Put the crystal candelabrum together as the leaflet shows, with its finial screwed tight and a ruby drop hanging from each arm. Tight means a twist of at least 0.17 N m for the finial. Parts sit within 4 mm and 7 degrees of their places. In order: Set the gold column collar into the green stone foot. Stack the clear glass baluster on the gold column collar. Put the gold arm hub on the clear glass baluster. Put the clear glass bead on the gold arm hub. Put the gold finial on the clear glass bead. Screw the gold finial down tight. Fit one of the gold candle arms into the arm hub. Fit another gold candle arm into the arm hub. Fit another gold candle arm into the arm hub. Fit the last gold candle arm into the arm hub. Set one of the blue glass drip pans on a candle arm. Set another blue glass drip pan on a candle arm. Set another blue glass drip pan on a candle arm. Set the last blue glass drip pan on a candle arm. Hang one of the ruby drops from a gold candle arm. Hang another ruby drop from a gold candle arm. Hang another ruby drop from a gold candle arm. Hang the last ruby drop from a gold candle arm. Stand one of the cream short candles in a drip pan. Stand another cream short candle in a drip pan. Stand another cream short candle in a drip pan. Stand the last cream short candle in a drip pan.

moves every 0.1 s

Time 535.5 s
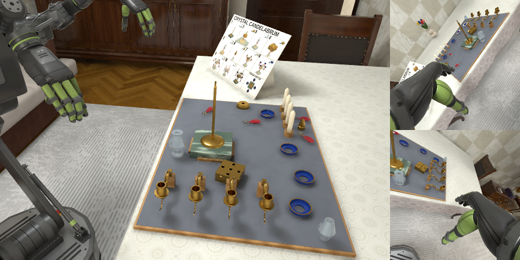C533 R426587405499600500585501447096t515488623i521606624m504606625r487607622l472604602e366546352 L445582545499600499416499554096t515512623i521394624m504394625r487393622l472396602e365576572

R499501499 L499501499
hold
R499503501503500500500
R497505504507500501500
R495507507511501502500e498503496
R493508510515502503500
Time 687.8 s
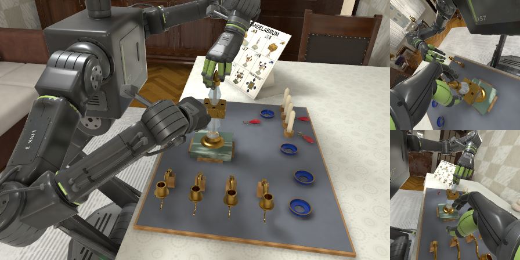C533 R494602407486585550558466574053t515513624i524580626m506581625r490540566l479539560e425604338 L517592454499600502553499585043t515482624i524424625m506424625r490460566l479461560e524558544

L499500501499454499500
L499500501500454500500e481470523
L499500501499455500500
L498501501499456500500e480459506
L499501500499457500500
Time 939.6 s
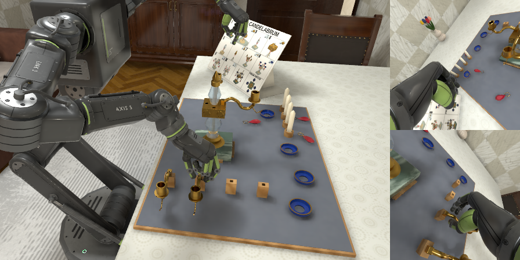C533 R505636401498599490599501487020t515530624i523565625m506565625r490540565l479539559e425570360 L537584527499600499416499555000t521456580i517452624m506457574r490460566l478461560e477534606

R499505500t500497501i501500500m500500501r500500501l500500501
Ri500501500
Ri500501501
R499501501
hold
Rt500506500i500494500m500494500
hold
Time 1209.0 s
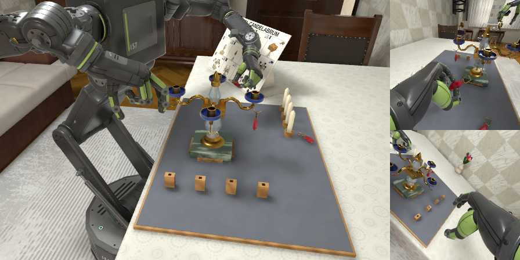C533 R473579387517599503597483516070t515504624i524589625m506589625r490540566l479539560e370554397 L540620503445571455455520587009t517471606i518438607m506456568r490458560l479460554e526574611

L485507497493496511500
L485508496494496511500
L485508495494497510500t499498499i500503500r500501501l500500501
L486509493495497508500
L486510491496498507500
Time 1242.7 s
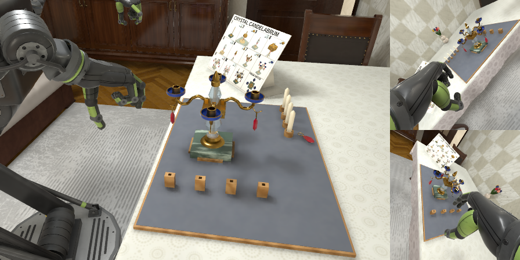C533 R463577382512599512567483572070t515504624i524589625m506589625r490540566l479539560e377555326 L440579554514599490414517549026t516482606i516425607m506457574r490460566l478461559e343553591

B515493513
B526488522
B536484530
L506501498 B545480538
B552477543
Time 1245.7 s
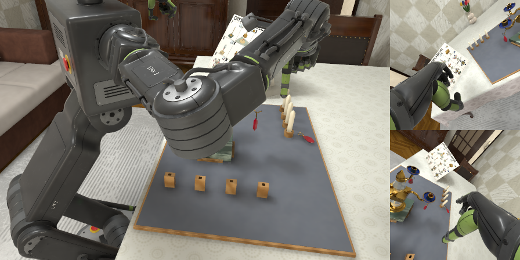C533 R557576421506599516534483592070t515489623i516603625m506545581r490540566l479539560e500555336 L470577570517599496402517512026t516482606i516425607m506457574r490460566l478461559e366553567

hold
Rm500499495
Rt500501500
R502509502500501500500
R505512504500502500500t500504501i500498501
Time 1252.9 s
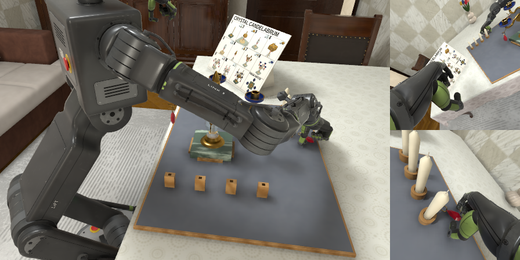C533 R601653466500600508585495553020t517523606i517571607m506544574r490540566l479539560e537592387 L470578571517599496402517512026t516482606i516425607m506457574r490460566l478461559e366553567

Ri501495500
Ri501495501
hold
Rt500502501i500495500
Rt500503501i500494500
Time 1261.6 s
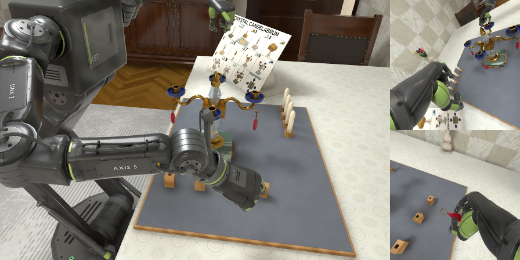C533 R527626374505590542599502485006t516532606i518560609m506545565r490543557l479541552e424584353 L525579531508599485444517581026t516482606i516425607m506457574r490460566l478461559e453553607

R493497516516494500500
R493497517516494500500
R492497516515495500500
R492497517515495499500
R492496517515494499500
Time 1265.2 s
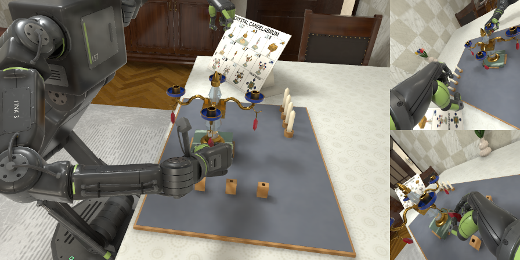C533 R513621415488539591599500513006t517532606i518560608m506545565r490543557l479541552e419602359 L525578531508599485444517581026t516482606i516425607m506457574r490460566l478461559e453553607

R500509503
R499508503
R499508502
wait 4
R499507500
R499508501
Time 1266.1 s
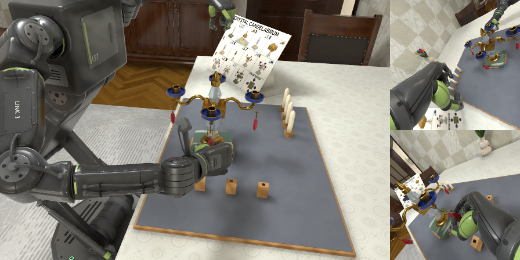C533 R513622416488539591599500513006t517532606i518560608m506545565r490543557l479541552e419602360 L525578531508599485444517581026t516482606i516425607m506457574r490460566l478461559e453553607

R500509503
R500510504
R500510503
R500510503
hold
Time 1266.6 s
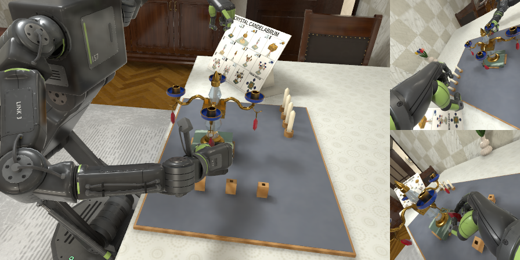C533 R513623418488539591599500513006t517532606i518560608m506545565r490543557l479541552e420603361 L525578531508599485444517581026t516482606i516425607m506457574r490460566l478461559e453553607

R499509501
hold
hold
hold
R499508499
R499509499
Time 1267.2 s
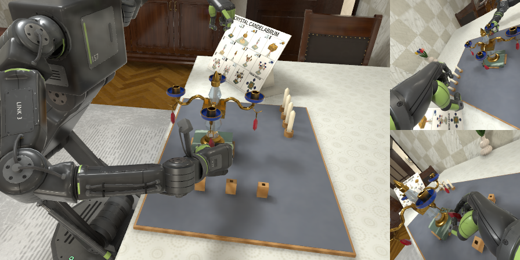C533 R513624418488539591599500513006t517532606i518560608m506545565r490543557l479541552e420603361 L525578531508599485444517581026t516482606i516425607m506457574r490460566l478461559e453553607

hold
hold
hold
Rt500501500i501497499
Rt500500501i500499500
Rt500498500i500502500
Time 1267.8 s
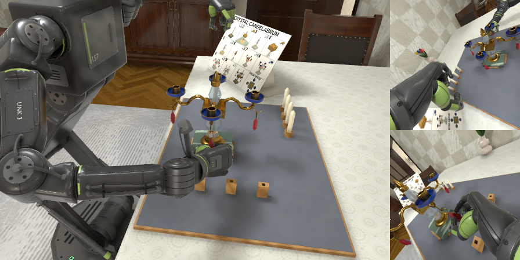C533 R513624418488539591599500513006t517532607i518560609m506545565r490543557l479541552e420604361 L525578531508599485444517581026t516482606i516425607m506457574r490460566l478461559e453553607

Rt500495501i499505500
Rt499489499i498512499m500499502r500499502l500500502
Rt498489499i498514499m500499505r500498503l501498503
Rt499492499i499509499m500499507r500497504l500499505
Rt500497500m500500506r500498504l500499504
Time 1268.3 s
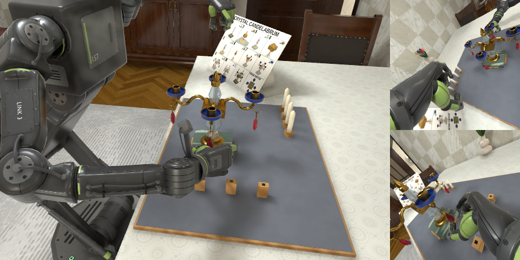C533 R513624418488539591599500513026t516519606i516575607m506543571r490540561l479539556e420604361 L525578531508599485444517581026t516482606i516425607m506457574r490460566l478461559e453553607

Rm500500504l500500503
Rr500500502
R499506498m500500501r500500502l500500502
R500505494
R500502488r500500502e502493496
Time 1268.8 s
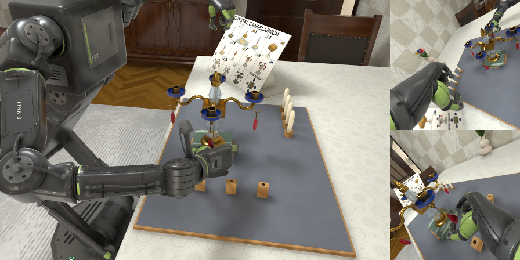C533 R513624416488539591599500513026t516518606i516575607m506543574r490539565l478539560e420603361 L525578531508599485444517581026t516482606i516425607m506457574r490460566l478461559e453553607

R500499481499499500500r500501501
R499495474497499499500r500501501
R495493471495499498500
R491492471492499497500
R485491474489499497500
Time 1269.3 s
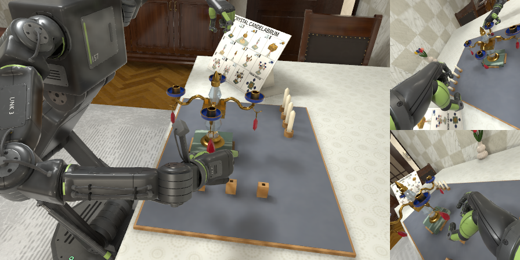C533 R511619402488549587599498515026t516518606i516575607m506543574r490540566l478539560e418597357 L525579531508599485444517581026t516482606i516425607m506457574r490460566l478461559e453553607

R482486474487498496500
R480486475486498495500
R479486477485498495500
R478487479484497495500
R478487479484497495500
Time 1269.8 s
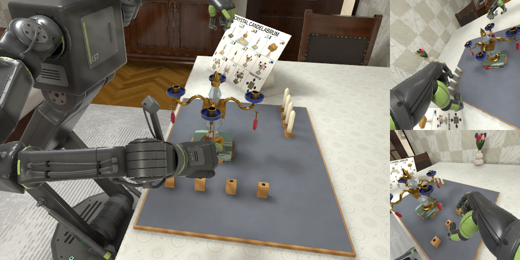C533 R500610388490572569598494520026t516518606i516575607m506543574r490540566l478539560e407585350 L525577531508599485444517581026t516482606i516425607m506457574r490460566l478461559e453553607

R477495480485498495500
R477494480485498495500
R477494479485497495500
R477494479485497495500
R477494479485498495500
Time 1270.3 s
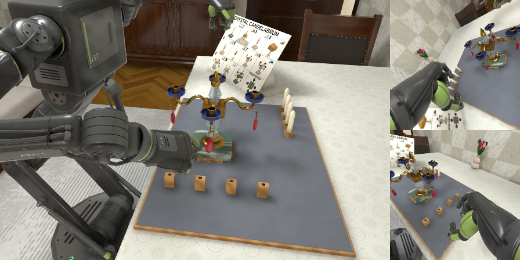C533 R488604376496589545596492525026t516518606i516575607m506543574r490540566l478539560e393572347 L525577531508599485444517581026t516482606i516425607m506457574r490460566l478461559e453553607

R479495480485498496500
R482497481487498496500
R486500485490498497500
R491503491493499498500
R495505496
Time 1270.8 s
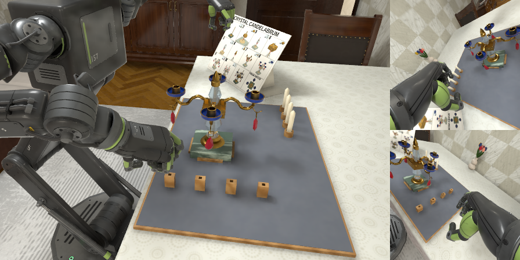C533 R481600368500596527595491530026t516518606i516575607m506543574r490540566l478539560e383561348 L525577531508599485444517581026t516482606i516425607m506457574r490460566l478461559e453553607

R498507498499500500500
hold
hold
hold
hold
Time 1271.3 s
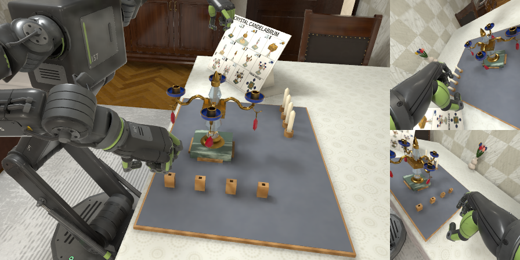C533 R481600367500596527595492530026t516518606i516575607m506543574r490540566l478539560e383560348 L525577531508599485444517581026t516482606i516425607m506457574r490460566l478461559e453553607

hold
hold
R501507500
hold
R500507500
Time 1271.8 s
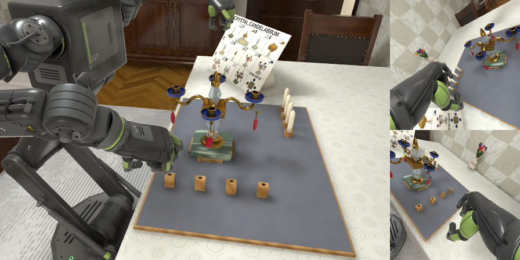C533 R481600367500596527595492530026t516518606i516575607m506543574r490540566l478539560e383560348 L525577531508599485444517581026t516482606i516425607m506457574r490460566l478461559e453553607

hold
hold
hold
hold
hold
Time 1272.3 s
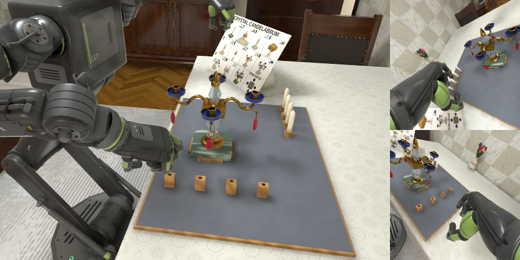C533 R481600367500596527595492530026t516518606i516575607m506543574r490540566l478539560e383560348 L525577531508599485444517581026t516482606i516425607m506457574r490460566l478461559e453553607

hold
hold
hold
hold
hold
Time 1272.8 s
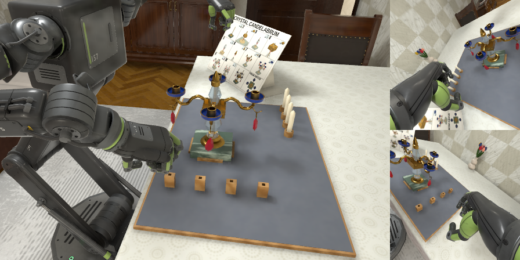C533 R481600367500596527595492530026t516518606i516575607m506543574r490540566l478539560e383560348 L525577531508599485444517581026t516482606i516425607m506457574r490460566l478461559e453553607

hold
hold
hold
hold
hold
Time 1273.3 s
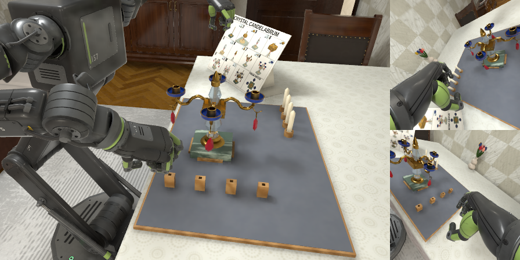C533 R481600367500596527595492530026t516518606i516575607m506543574r490540566l478539560e383560348 L525577531508599485444517581026t516482606i516425607m506457574r490460566l478461559e453553607

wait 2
Lt500500501i500499502
Lt502504508i500494510m499499510
Lt503512515i502483516m498488532
Lt499523515i506475513m499459546
Lt498524508i505481506m501446536
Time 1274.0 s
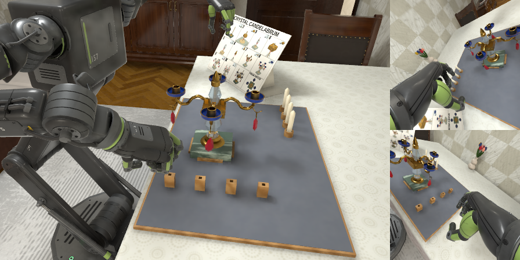C533 R481600367500596527595492530026t516518606i516575607m506543574r490540566l478539560e383560348 L525577531508599485444517581057t518495622i518405624m504442610r490460566l478461559e453553607

Lt497517501i505493501m502457515
Li503497499m502476502
Lm500488500
Lm500494500
Li500499500
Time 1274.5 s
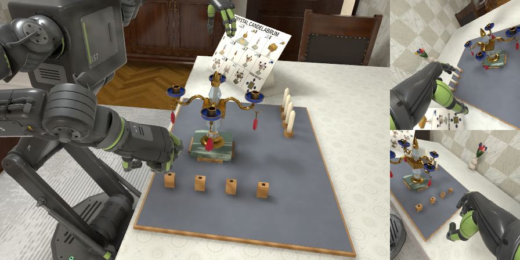C533 R481600367500596527595492530026t516518606i516575607m506543574r490540566l478539560e383560348 L525577531508599485444517581096t515512623i524394624m506394625r490460566l478461559e453553607

hold
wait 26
L503509500t500499500i500501500m500501500
L509512499501499501500t500497501i500504501m500504500
L518516497501498501500i500503501
L525519495501497501500t500494501i500506501m500506500
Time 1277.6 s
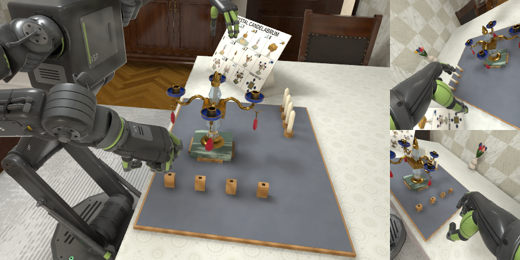C533 R481600367500596527595492530026t516518606i516575607m506543574r490540566l478539560e383560348 L529579530508599486443516581096t515510623i524397625m506397625r490460566l478461559e458555606

L532521495502497501500t500493502i500503501m500501501
L536523495503496502500t500490502i500504501m500502501r500500498l501500498
L538525494503496502500t500495500i500504500m500505500r500500501l501500500
L538524493503496502500i500509499m500510499r500500501l500500501
L537524492503496501500t500499499i500507499m500504499
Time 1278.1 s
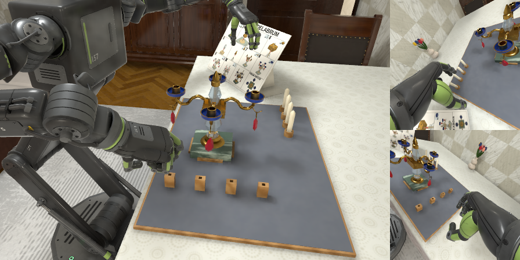C533 R481600367500596527595492530026t516518606i516575607m506543574r490540566l478539560e383560348 L548588527504599491437510577079t515500625i524407626m506405625r490460566l479461559e476567597

L537523493502496501500t500496500i500503500m500505500
L537523494502496501500t500495500i500505500m500505500
L537524494503496501500t500490500m500511500
L536525494503496501500t500496500i500504500m500505500
L536519494502497501500t500491500i500505500m500505500
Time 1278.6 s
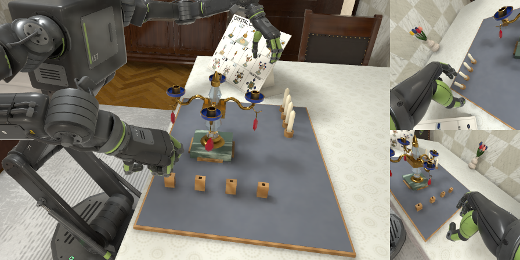C533 R481602367500596527595492530026t516518606i516575607m506543574r490540566l478539560e383561348 L568599524501600496431504573062t515492624i523414625m506415625r490460566l479461560e491575584

L535521494502497501500t500496500i500505500m500505500
L533522495502497500500t500496500i500505500e521501473
L530524495502497500500t500497500i500505500m500505500
L527526495t500496500i500505500m500505500
L523527496501499500500t500496500i500504500
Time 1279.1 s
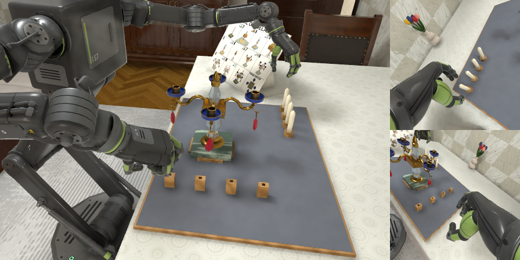C533 R481601367500596527595492530026t516518606i516575607m506543574r490540566l478539560e383560348 L585612520498600499428500569048t515485625i523422625m506423625r490460566l479461560e502578568

L518524498501499499500t500499500i500501500m500501500
L511517499t500495499i500503499m500503499r500500498l500500498
L505512500t500498500i500501500m500501500r501500500l501500500
L502506501t500495500i500503500m500503500r500500499l500500499
Lt500501500i500499500m500499500r500500501l500500501
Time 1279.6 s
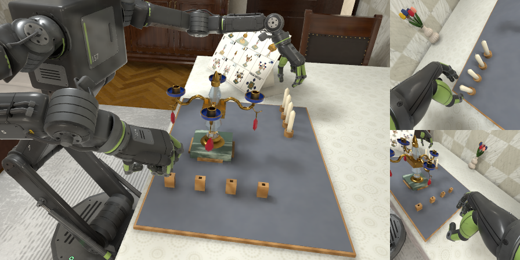C533 R481601367500596527595492530026t516518606i516575607m506543574r490540566l478539560e383560348 L591620519499600499427499569039t515480624i523426625m506426625r490460565l479461559e505581562

Lm500499500
hold
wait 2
L499502500
L499505500t500499500
L500510500
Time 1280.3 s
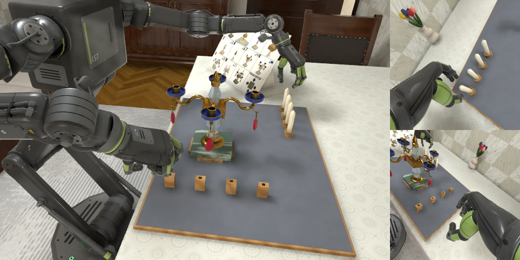C533 R481601367500596527595492530026t516518606i516575607m506543574r490540566l478539560e383560348 L591621519499600500427500569041t515481624i523425625m506425625r490460566l479461560e505581562

L501515500
L500518500t500495500i500502500m500502500r500500499l500500499
L500519501t499500500i500499500m500499500r500499500l501500500
L500518501t500496500i500502500m500502500r500500499l500500499
L499517500t500502500i500500501m500500501r500500501l500500501
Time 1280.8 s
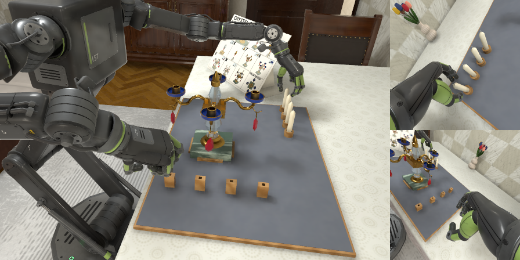C533 R481601367500596527595492530026t516518606i516575607m506543574r490540566l478539560e383560348 L592631519499600499427499569037t515478624i523426625m506426625r490460565l479461559e504584560

L499512500i500501500
L499507500m500499500
L500503500
hold
hold
hold
